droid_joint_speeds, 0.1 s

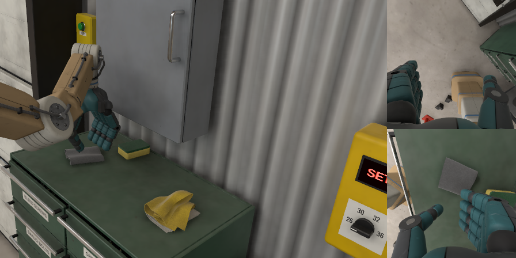R joints 42 34 64 30 -107 45, 612 -441 92, 1 -1 -100, 67 -74 1, 41, tips 0 -35 181, 43 32 183, 14 32 183, -14 32 183, -43 32 183. L joints 48 11 46 13 -92 95, 655 242 -13, 0 0 -100, 0 -100 0, 156, tips 0 97 180, 43 -93 183, 14 -93 183, -14 -93 183, -43 -93 183. Torso joints 680. Camera -474 -667 634, 91 -8 -40, -4 -99 9

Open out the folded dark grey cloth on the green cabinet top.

[0.29, -0.17, -0.52, -0.18, 0.26, 0.56, 0.74, 0.000, 0.018, 0.002, 0.000, 0.000, 0.000, 0.000, 0.000, 0.000, 0.000, 0.000, 0.000, 0.000, 0.000, 0.000, -0.01, 0.00, 0.02, 0.00, -0.01, 0.00, 0.00, 0.000, 0.000, 0.000, 0.000, 0.000, 0.000, 0.000, 0.000, 0.000, 0.000, 0.000, 0.000, 0.000, 0.000, 0.000, 0.000]
